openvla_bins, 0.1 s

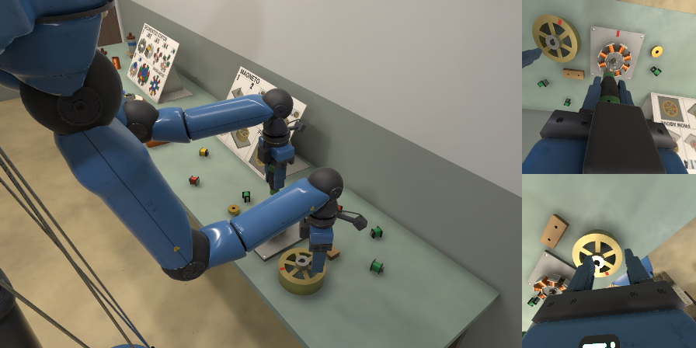R 134 204 953, -1 81 58, -2 58 -81, 55. L 37 18 1046, 0 81 59, -54 -50 68, 30. Base. Camera 836, 1 -81 -59

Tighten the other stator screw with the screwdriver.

128 128 128 128 128 128 148 128 128 127 128 96 105 1 128 128 128
